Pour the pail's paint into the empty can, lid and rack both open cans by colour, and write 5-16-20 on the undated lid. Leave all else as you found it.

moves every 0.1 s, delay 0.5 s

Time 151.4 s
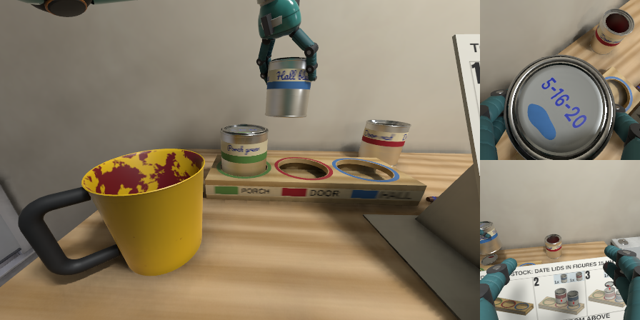C522 R608462282513534593599500486112t500435645i512564646m488564647e618503188 L532493369538586534568499427094t500556646i512446647m488445647e443466321 E528522

L531522473501508498500
L528522473501507499500
L523521476501506499500
L518518481501506499500
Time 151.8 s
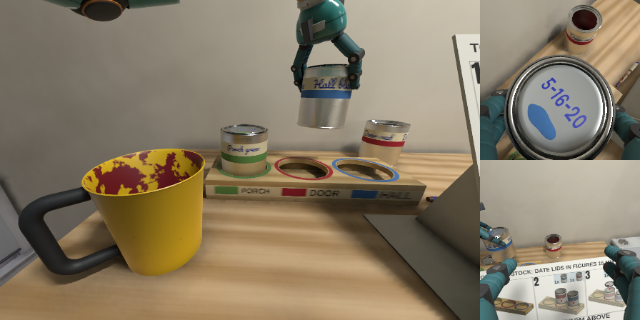C522 R608462282513534593599500486112t500435645i512564646m488564647e618503188 L550498358542586530558500419094t500556646i512446647m488445647e455467320 E528522

L510510488
L503502496
hold
hold
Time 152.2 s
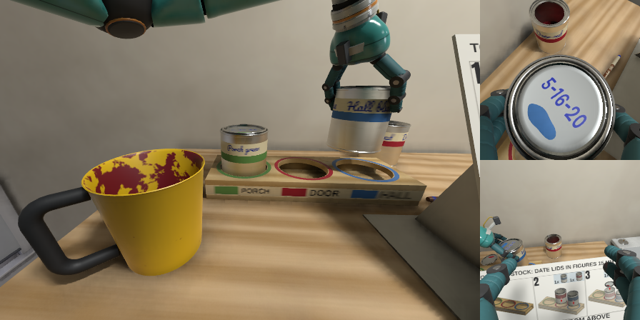C522 R608462282513534593599500486112t500435645i512564646m488564647e618503188 L565509345547584526547500412094t500556646i512446647m488445647e465474317 E528522

L502501502498500503500
L505503504496500508500
L507505504495500510500
L508507504495501510500
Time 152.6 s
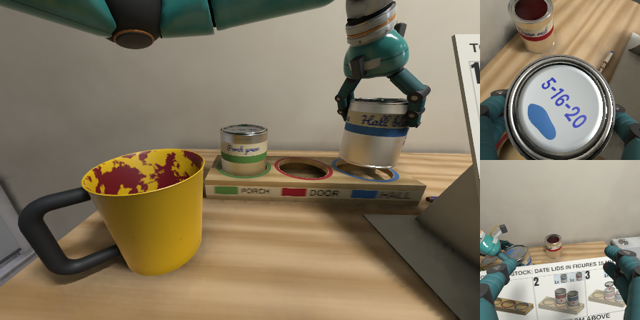C522 R608462282513534593599500486112t500435645i512564646m488564647e618503188 L568512342548584524545500411094t500556646i512446647m488445647e467476316 E528522

L506507504496500508500
L505506503498500505500
L504504503499500502500
L504503502
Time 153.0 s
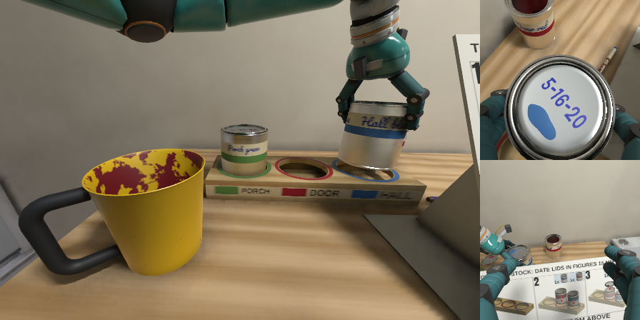C522 R608462282513534593599500486112t500435645i512564646m488564647e618503188 L569514344540589520545500411094t500556646i512446647m488445647e475473313 E528522

L505501502
L504500502501500498500
L501499501503500496500
L497499499504499494500
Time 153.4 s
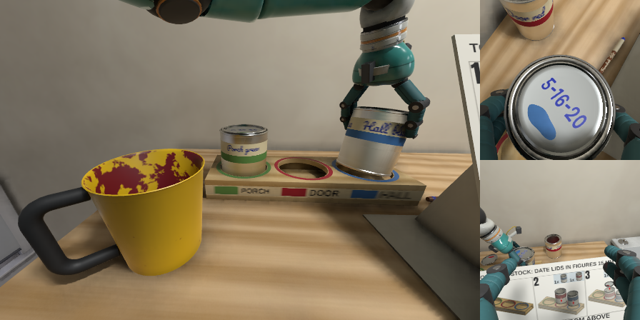C522 R608462282513534593599500486112t500435645i512564646m488564647e618503188 L572518346532593516544500410094t500556646i512446647m488445647e484471307 E528522

L494500497504499492500
L493502497504500492500
L493504497503500493500
L493507497503500494500
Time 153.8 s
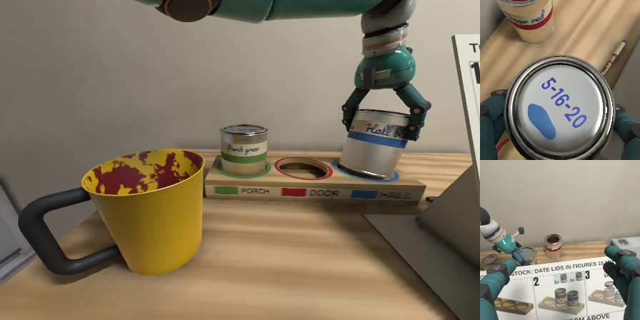C522 R608462282513534593599500486112t500435645i512564646m488564647e617503188 L573519347535592518544500410094t500556646i512446647m488445647e484472307 E528522

L494511497502500496500
L496513498
L497511498500501499500
L498509499
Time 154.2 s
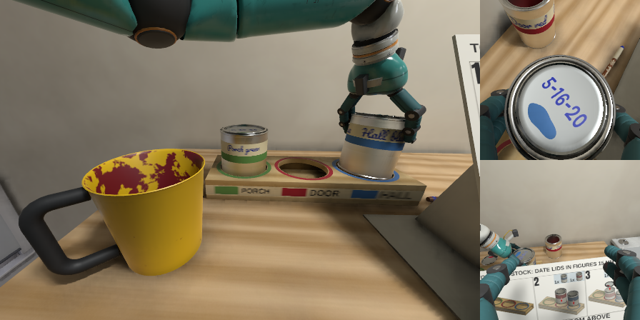C522 R608462282513534593599500486112t500435645i512564646m488564647e618503188 L571520345545586523545500411094t500556646i512446647m488445647e473477313 E528522

L499504499
hold
hold
L499501500
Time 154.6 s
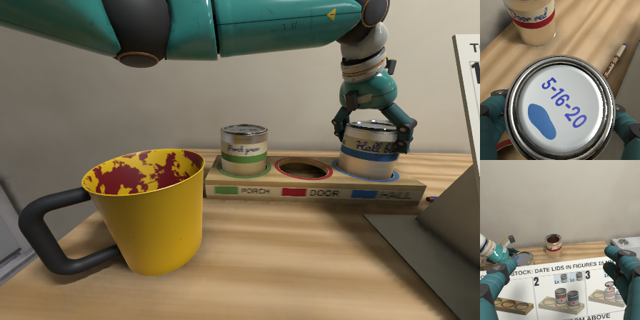C522 R608462282513534593599500486112t500435645i512564646m488564647e618503188 L569526344548584524544500410094t500556646i512446647m488445647e468482315 E528522

L499502500t500479500i500519500m500520500
L499501500t500493501i500506501m500507501
L499500500t500501500i500499500m500499500
Lt500502500i500498500m500498500
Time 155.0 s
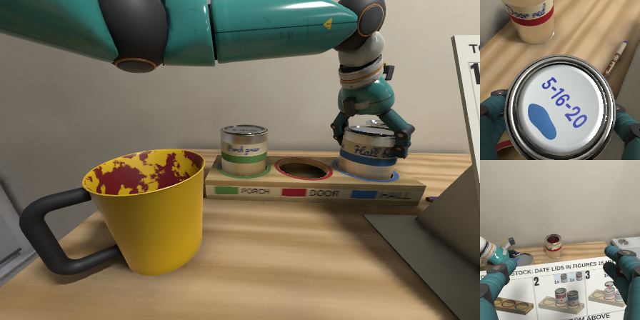C522 R608462282513534593599500486112t500435645i512564646m488564647e618503188 L569527344549584524544501410094t500556646i512446647m488445647e468483315 E528522

Lt500503500i500497500m500497500
Lt500503500i500496500m500496500
Lt500508500i500492500m500493500
Lt500506500
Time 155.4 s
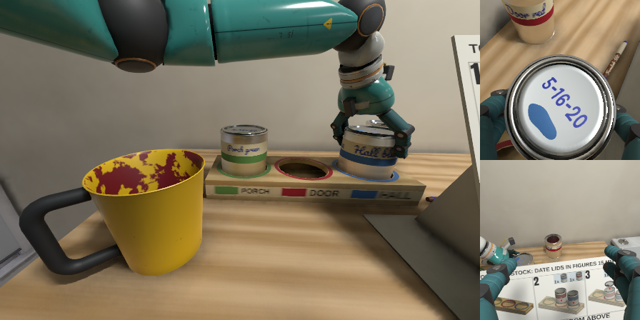C522 R608462282513534593599500486112t500435645i512564646m488564647e618503188 L569527344549584524544500410097t500558646i512445647m488444647e468483315 E528522

Lt500503500
hold
hold
hold
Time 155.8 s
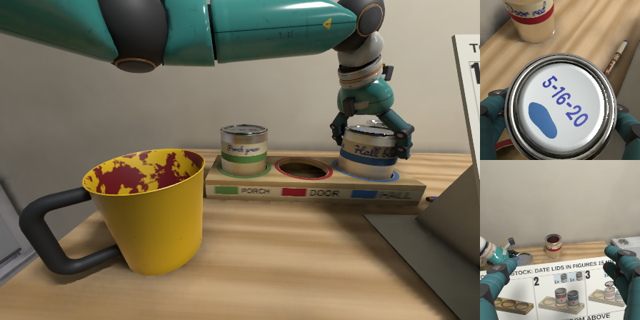C522 R608462282513534593599500486112t500435645i512564646m488564647e618503188 L569527344549584524544500410104t500562646i512441647m488440647e468483315 E528522

L500498500
L496492498
L491484496e490497504
L486476494
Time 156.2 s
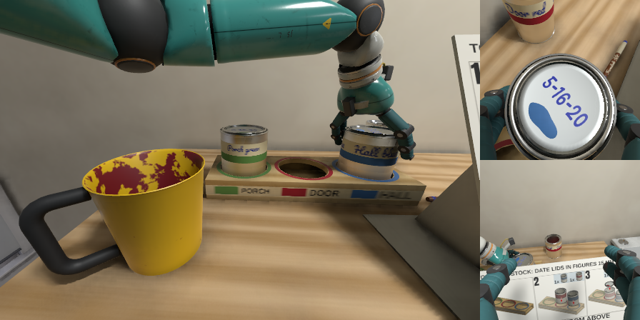C522 R608462282513534593599500486112t500435645i512564646m488564647e618503188 L569527344549584524544500410113t500566646i512436647m488436647e468483315 E528522

L481472492
L474469493500500501500
L466472495499500502500
L457478499498500503500
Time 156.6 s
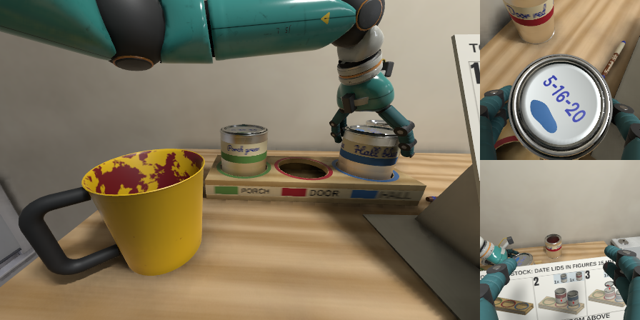C522 R608462282513534593599500486112t500435645i512564646m488564647e618503188 L567523343549584524544500410113t500566646i512436647m488436647e465482316 E528522

L450485504497500505500
L447489507496500506500
L448492507496500506500
L454494506497500505500
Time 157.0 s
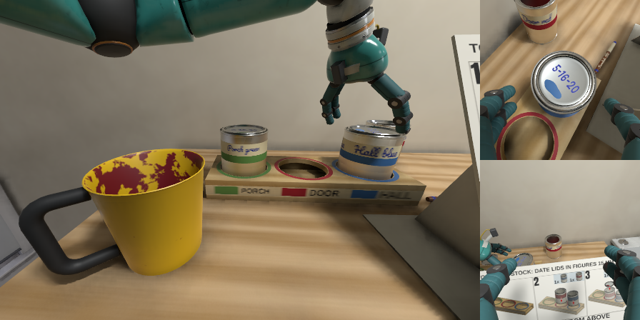C522 R608462282513534593599500486112t500435645i512564646m488564647e618503188 L556511340548585524544500410113t500566646i512436647m488436647e455476320 E528522

L464495505498499504500
L480498503
L495499501499500501500
hold
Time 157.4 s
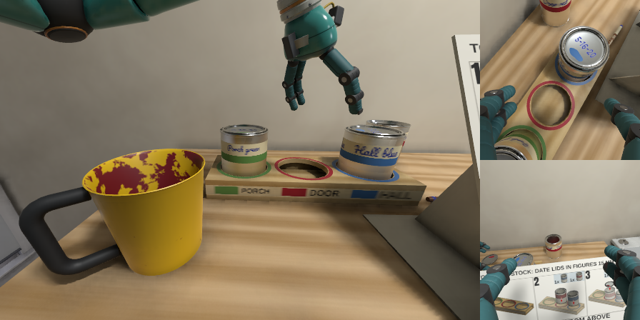C522 R608462282513534593599500486112t500435645i512564646m488564647e618503188 L533506343541589520545500411113t500566646i512436647m488436647e437472321 E528522

hold
L500500500
B503498500
B507493499
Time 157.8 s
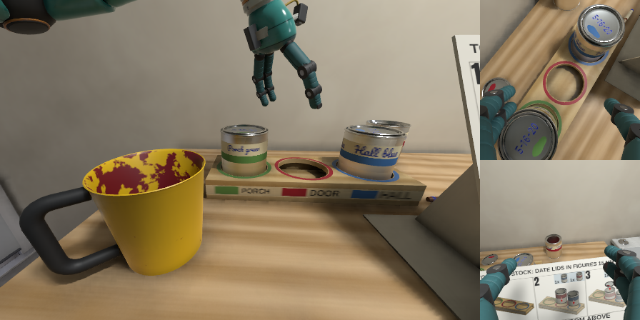C522 R608462282513534593599500486112t500435645i512564646m488564647e618503188 L523504344538591519545500411113t500566646i512436647m488436647e430471321 E528522

B513488499
B518483498
B522479498
B526475497
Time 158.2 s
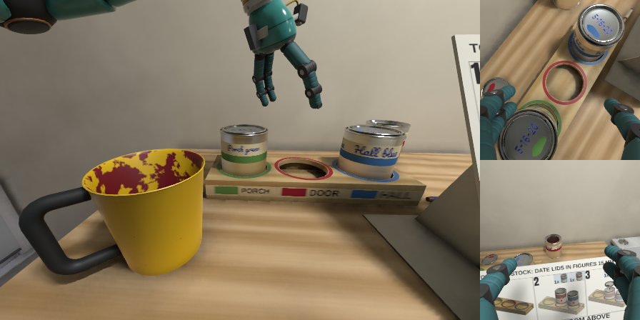C522 R608461282513534593599500486112t500435645i512564646m488564647e618503188 L523504344538591519545499411113t500566646i512436647m488436647e430471321 E528522

B530472497
B533469497
B536467497
B538465497
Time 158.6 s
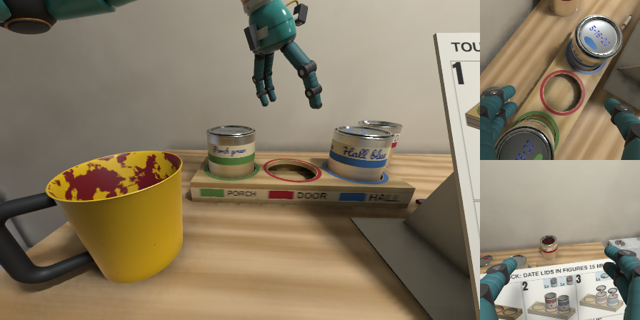C522 R608462282513534593599500486112t500435645i512564646m488564647e618503188 L523504344538591518545499411113t500566646i512436647m488436647e430471321 E528522

B538464496
B539463496
B538464496
B537465497
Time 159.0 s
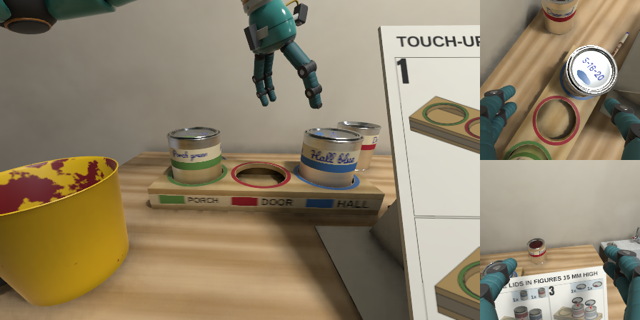C522 R608462282513534593599500486112t500435645i512564646m488564647e618503188 L523504344538591519545499411113t500566646i512436647m488436647e430471321 E528522

B535467497
B533469497
B530472497
B526476497
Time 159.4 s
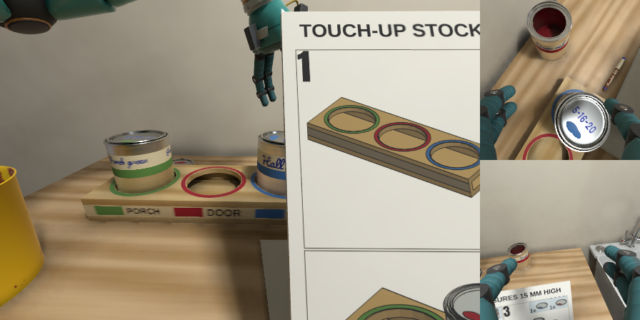C522 R608462282513534593599500486112t500435645i512564646m488564647e615503188 L523504344538591519545499411113t500566646i512436647m488436647e427471320 E528522

B522480498
B518484499
B513488499
B508492499
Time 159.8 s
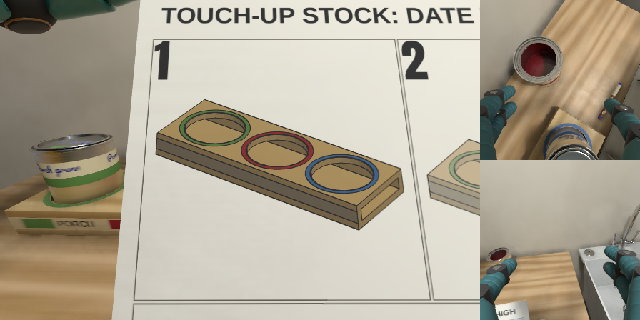C522 R608462282513534593599500486112t500435645i512564646m488564647e617503188 L523504344538591518545499411113t500566646i512436647m488436647e429471321 E528522

hold
hold
hold
hold
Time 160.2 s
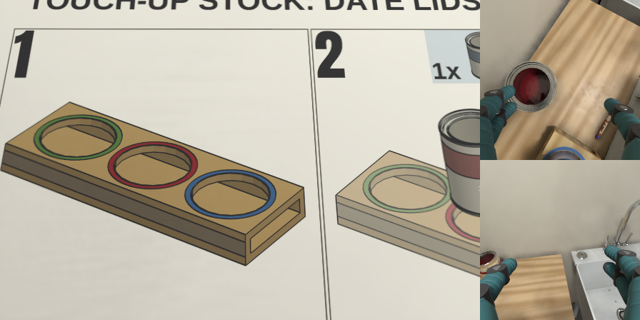C522 R608462282513534593599500486112t500435645i512564646m488564647e617503188 L523504344537591518545499411113t500566646i512436647m488436647e429470321 E528522

hold
hold
hold
hold
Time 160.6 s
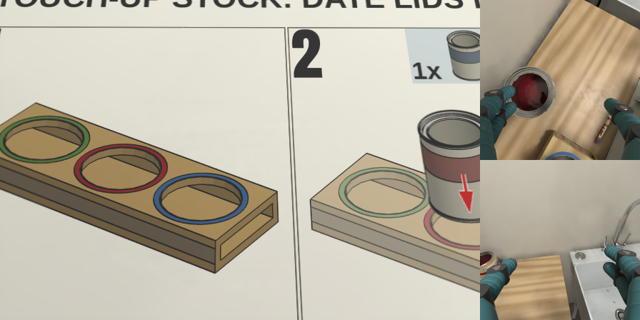C522 R608462282513534593599500486112t500435645i512564646m488564647e618503188 L523504344538591519545499411113t500566646i512436647m488436647e430471321 E528522

L484503502499500502500t500494500i500504500m500505500
L467506505498500503500t500490500i500507500m500506500
L453508507498500504500t500492501i500505501m500505501
L445508507497499506500t500501500i500501500m500502500
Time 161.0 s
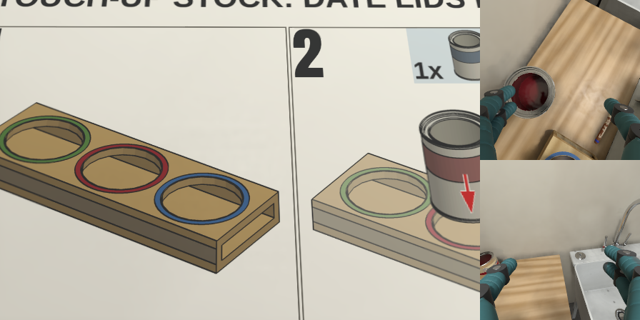C522 R608462282513534593599500486112t500435645i512564646m488564647e618503188 L523504344538591518545499411113t500566646i512436647m488436647e430471321 E528522

L441508508497499506500t500501500i500503500m500504500
L440507509497500506500t500500499i500503499
L439507509496500507500t500497499i500503499m500503499
L439507509496500507500t500497500i500499500m500500499
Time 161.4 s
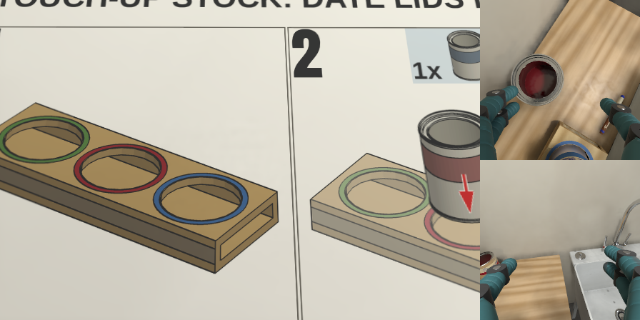C522 R608462282513534593599500486112t500435645i512564646m488564647e618503188 L510507346534593517545499411100t500558646i512441647m488441647e420470319 E528522

L439508509497499506500t500489501i500508501m500509501
L440509508497499506500t500498500i500502500m500501500
L441511508497500507500t500496500i500505500m500505500
L441513509497500507500t500504499i500498499m500497499
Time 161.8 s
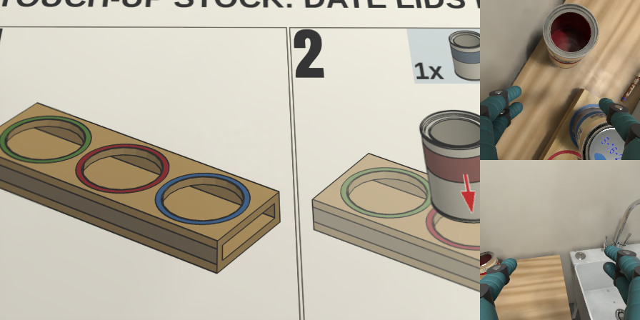C522 R608462282513534593599500486112t500435645i512564646m488564647e618503188 L483510349525596512546499411097t500558645i512444647m488445647e402468313 E528522

L442516509496499506500m500497500
L442519509497499507500
L445522508497500507500t500501500i500499500
L448523507497500506500
